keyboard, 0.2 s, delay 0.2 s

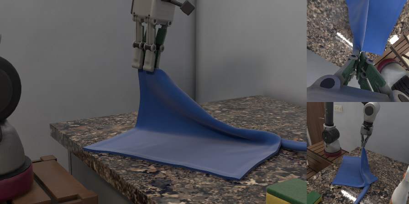R -17 155 1070, -16 98 -6, -57 -14 -81, 4. Camera 308, 0 22 98, 100 1 0

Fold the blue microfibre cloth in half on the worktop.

> a25 f20 s31 k1 e1 j2 z2
